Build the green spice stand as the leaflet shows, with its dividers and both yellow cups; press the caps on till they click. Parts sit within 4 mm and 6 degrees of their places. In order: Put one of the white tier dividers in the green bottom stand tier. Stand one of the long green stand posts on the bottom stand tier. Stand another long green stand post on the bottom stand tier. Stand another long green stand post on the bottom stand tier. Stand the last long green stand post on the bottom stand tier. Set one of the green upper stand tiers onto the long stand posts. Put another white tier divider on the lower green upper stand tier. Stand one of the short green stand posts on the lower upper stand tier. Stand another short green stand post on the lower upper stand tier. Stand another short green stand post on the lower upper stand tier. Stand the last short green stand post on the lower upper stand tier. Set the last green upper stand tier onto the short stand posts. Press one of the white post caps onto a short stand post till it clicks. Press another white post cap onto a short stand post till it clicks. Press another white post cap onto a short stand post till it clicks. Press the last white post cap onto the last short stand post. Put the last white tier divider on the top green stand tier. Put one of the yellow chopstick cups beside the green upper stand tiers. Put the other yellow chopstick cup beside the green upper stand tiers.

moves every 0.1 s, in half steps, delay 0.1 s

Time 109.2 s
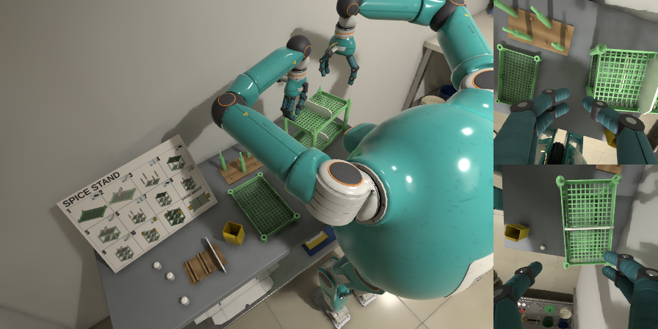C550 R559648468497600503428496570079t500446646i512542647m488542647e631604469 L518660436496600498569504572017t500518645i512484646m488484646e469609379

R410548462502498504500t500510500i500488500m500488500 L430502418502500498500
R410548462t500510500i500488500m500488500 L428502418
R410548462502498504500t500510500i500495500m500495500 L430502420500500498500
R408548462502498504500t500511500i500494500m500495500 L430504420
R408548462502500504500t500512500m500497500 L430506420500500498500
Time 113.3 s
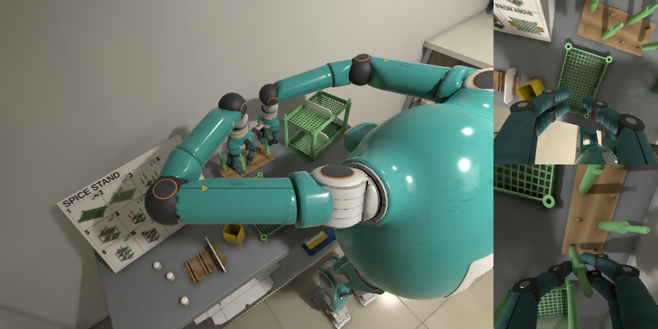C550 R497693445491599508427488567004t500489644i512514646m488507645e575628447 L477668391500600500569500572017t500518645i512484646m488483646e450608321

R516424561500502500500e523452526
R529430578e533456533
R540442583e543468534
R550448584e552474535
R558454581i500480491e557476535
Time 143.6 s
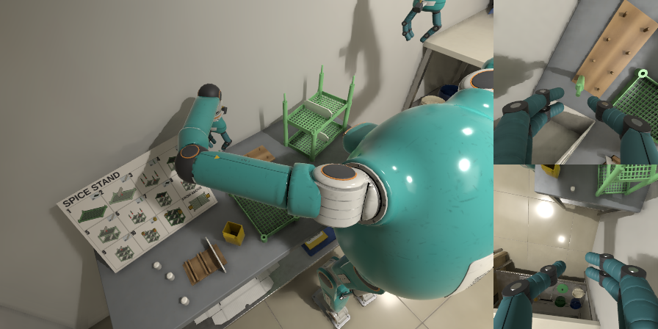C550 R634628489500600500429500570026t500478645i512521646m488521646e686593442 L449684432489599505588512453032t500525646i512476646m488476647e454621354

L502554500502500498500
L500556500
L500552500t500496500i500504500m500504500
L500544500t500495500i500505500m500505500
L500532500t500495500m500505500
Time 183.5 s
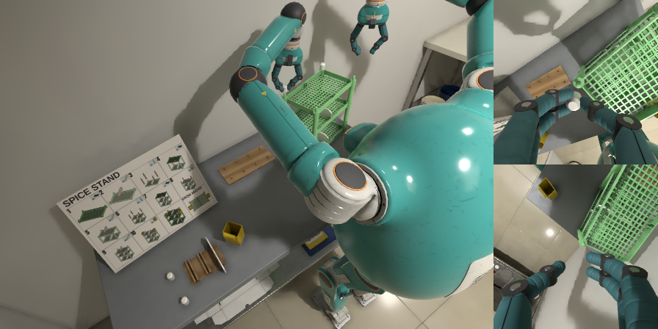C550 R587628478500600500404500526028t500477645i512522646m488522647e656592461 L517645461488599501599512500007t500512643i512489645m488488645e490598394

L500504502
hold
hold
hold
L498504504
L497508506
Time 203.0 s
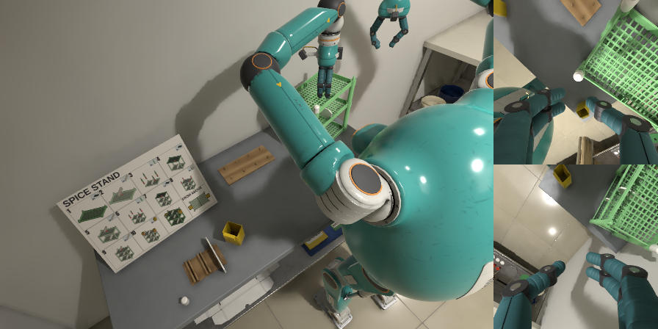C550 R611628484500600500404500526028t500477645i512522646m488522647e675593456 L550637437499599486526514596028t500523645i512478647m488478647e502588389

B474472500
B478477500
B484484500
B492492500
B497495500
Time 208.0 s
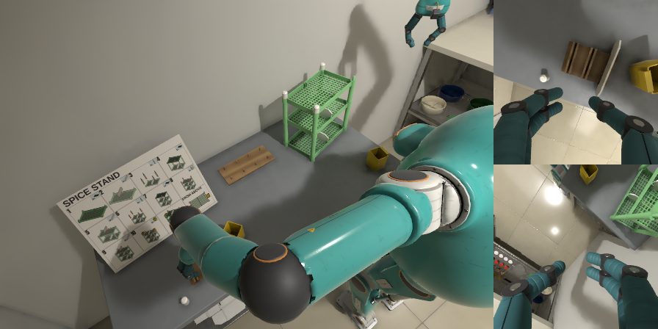C550 R633628481500600500404500527028t500477645i512522646m488522647e697593453 L441690319487599498568510573035t500527645i512474647m488474647e498593277

L432544438500508504500
L441548447500508504500
L461542466
L480532484
L495518494
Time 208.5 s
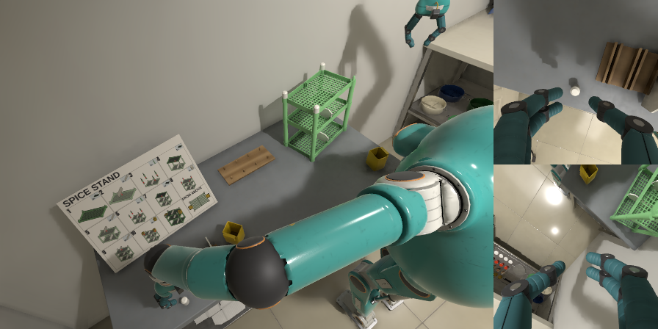C550 R632628481500600500404500527028t500477645i512522646m488522647e697593453 L426703305485599500572511569035t500527645i512474647m488474647e492601284

hold
hold
hold
L500514500
L500528500
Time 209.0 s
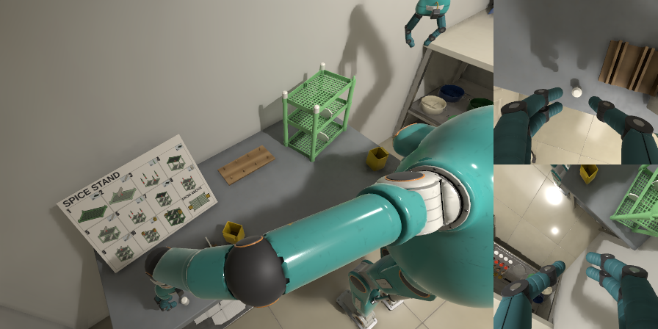C550 R633628481500600500404500527028t500477645i512522646m488522647e697593453 L426703305484599500572511569035t500527645i512474647m488474647e492601284

L500546498
L500554498t500496500i500504500m500505500
L502548498t500488500i500512500m500512500
L500532498i500512500m500512500
L500516500t500489500i500512500m500512500
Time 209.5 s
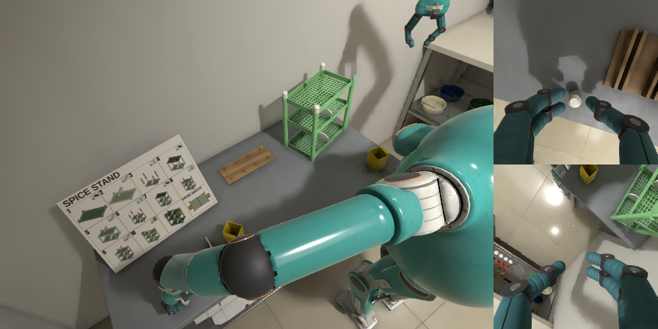C550 R632628481500600500404500527028t500477645i512522646m488522647e697593453 L426716304485599500572511569018t500518645i512483647m488483647e488608288

Lt500493498i500506498m500506498
Lt500483492i500513494m500514494
Lt500473485i500520490m500521489
Lt500472484i500521490m500522489
L500500500i500521490m500522489
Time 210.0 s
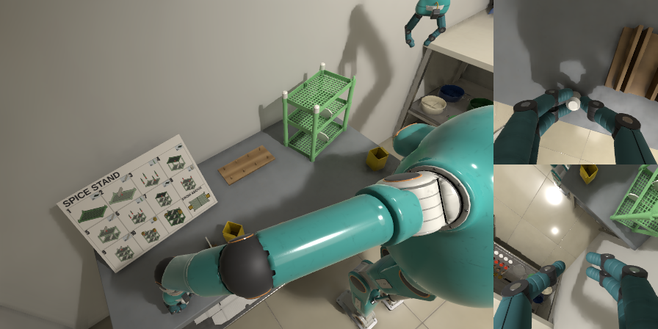C550 R633628481500600500404500527028t500477645i512522646m488522647e697593453 L426717304485599500572511569006t500512644i512488645m488488646e488608289

Lm500523489
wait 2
R507494491 L502486504
R516490478 L509472511500502500500
R530490457 L527456528500506498500
R539494442 L544446544498512498500
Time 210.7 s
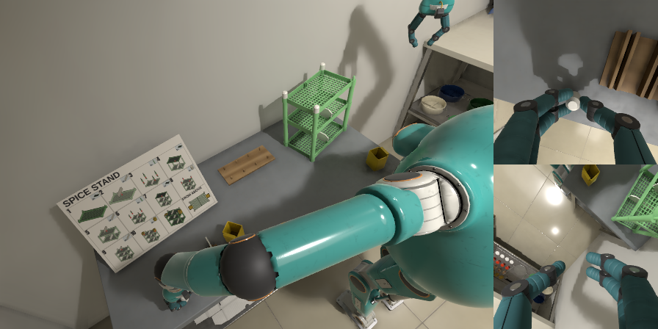C550 R636626476500600500404500527028t500477645i512522646m488522647e701592450 L429711307485599500573511567006t500512644i512488645m488488646e490604286

R532502453 L557442555498516498500
R517512472 L564446562498518498500
R505510487 L566450564498518498500
L568450564498518498500
L570450564498520498500
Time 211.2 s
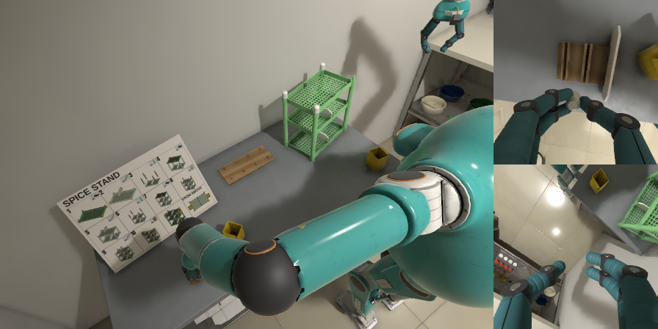C550 R640628469500600500404500527028t500477645i512522646m488522647e707592446 L446696324485599500583512554006t500512644i512488645m488488646e497595279

R500500500 L572452562498522496500
L572456562498524496500e507498491
L572456564498524496500
L572456564500524496500
L574458561498524496500
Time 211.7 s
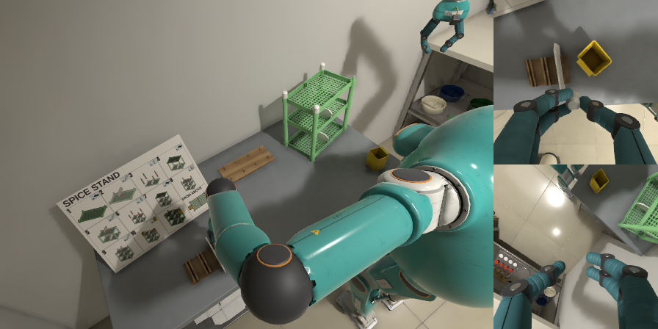C550 R640628469500600500404500527028t500477645i512522646m488522647e707592446 L467683341488599502593511534006t500512644i512488645m488488646e499593277

L576460561498526498500
L576460561498526498500
L576460561498526496500
L574462563498528496500
L574464563500530498500
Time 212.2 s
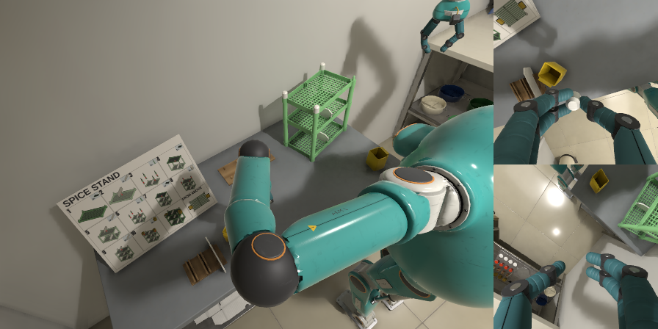C550 R640628469500600500404500527028t500477645i512522646m488522647e707592446 L486673356489599502599510512006t500512644i512488645m488488646e495594282

L576464565500530498500
L574466565498530498500
L576466565498530496500e469504581
L575468567498530496500e474498591
L575468569500532498500e481498600
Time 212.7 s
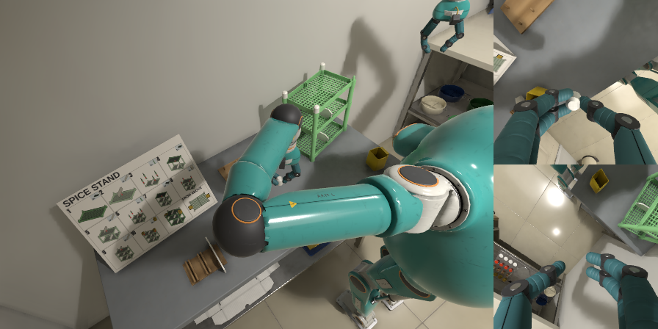C550 R640628469500600500404500527028t500477645i512522646m488522647e707592446 L507663374492600504598509484006t500512644i512488645m488488646e487596300

L573472570500532498500e488500604
L571470572500530498500e496496607
L573474571498530498500
L571476576500532498500
L569476576502532498500
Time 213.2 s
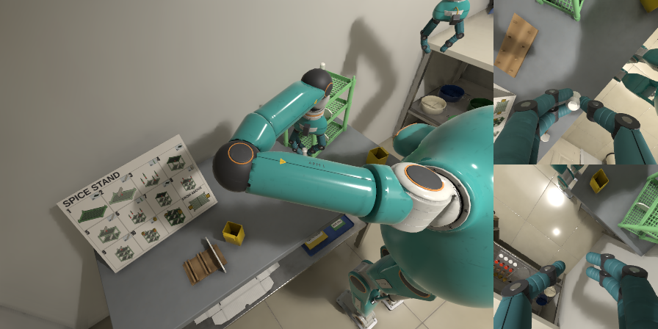C550 R640628469500600500404500527028t500477645i512522646m488522647e707592446 L527655394494600504589507455006t500512644i512488645m488488646e485595329

L567478576500532498500
L566480580500530498500e535492599
L564482582502530500500
L562482585502530500500
L560484585502528498500
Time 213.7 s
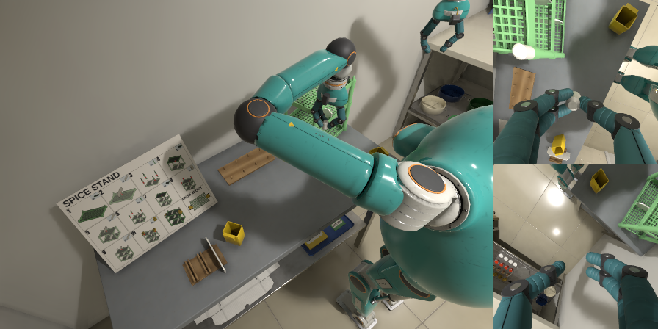C550 R640628469500600500404500527028t500477645i512522646m488522647e707592446 L547649418497600505570506429006t500512644i512488645m488488646e496594362

L558486587502528498500
L559486589502528500500
L557488589502526500500
L555490591502524500500
L551492594502524500500
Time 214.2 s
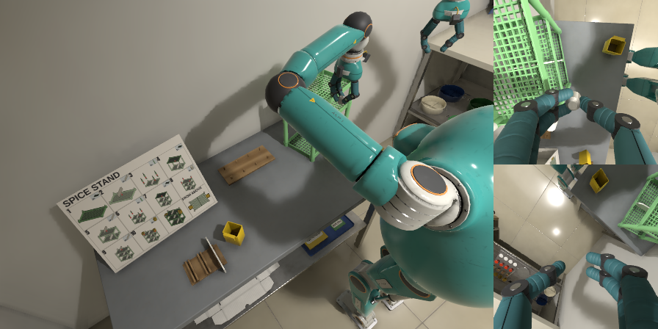C550 R640628469500600500404500527028t500477645i512522646m488522647e707592446 L563646442499600506550506414006t500512644i512488645m488488646e515595383

L549492594504524500500
L545496594504522500500
L543496594504520500500
L536500581502516500500
L528502566502512500500
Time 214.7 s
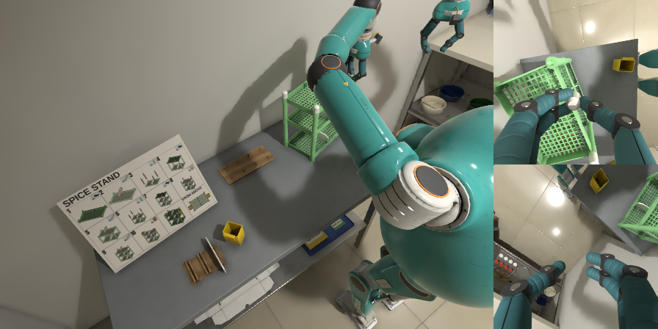C550 R640628469500600500404500527028t500477645i512522646m488522647e707592446 L576645467501600507532506406006t500512644i512488645m488488646e542597397

L522504558504510500500
L516506547504508500500
L511508533502506500500
L506506520
hold
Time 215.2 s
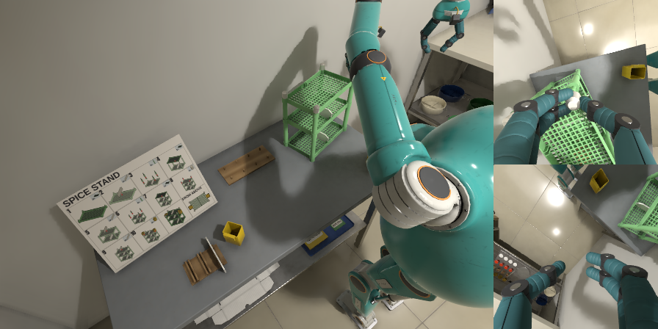C550 R640628469500600500404500527028t500477645i512522646m488522647e707592446 L581646477502600507526507404006t500512644i512488645m488488646e566600401

hold
hold
hold
L500500502
hold
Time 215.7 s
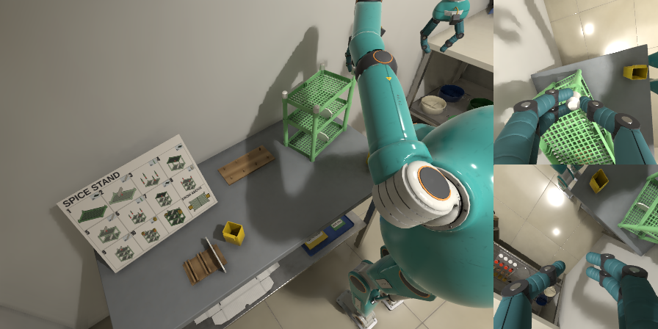C550 R640628469500600500404500527028t500477645i512522646m488522647e707592446 L580646478501600508526507404006t500512644i512488645m488488646e567601401

L502504502502500502500
L504510502
L504512500502500502500
L502510500
L500510500
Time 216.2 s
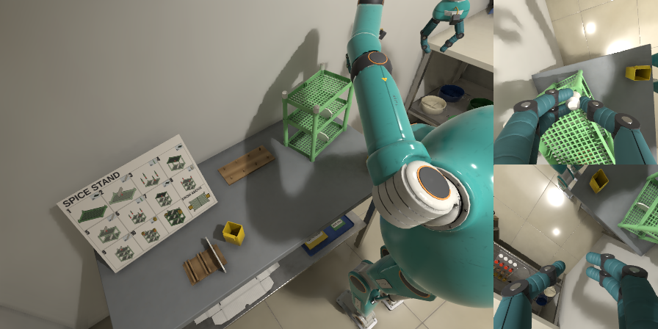C550 R640628469500600500404500527028t500477645i512522646m488522647e707592446 L581648478500600509525509404006t500512644i512488645m488488646e563601401

L500512500
L500512500
L500512500
L500510500
L500510500
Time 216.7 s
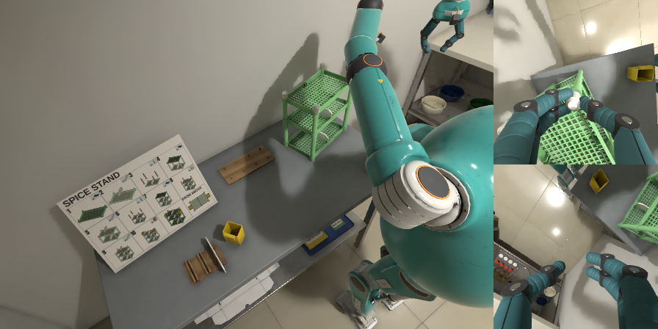C550 R640628469500600500404500527028t500477645i512522646m488522647e707592446 L581652478500600509526509404006t500512644i512488645m488488646e561603401

L500510500
L500512500
L500512500
hold
hold
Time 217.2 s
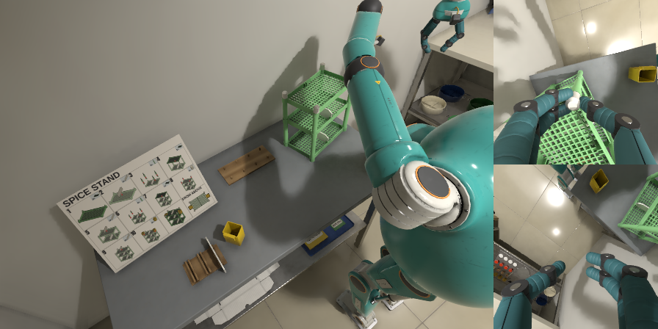C550 R640628468500600500404500527028t500477645i512522646m488522647e707592446 L581653478500600510526509404006t500511644i512488645m488488646e560603401

L500504502500500500500
L500502502
hold
L500502500
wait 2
L500500502t500486493i500511496m500512495
Lt500500499i500501500m500501500
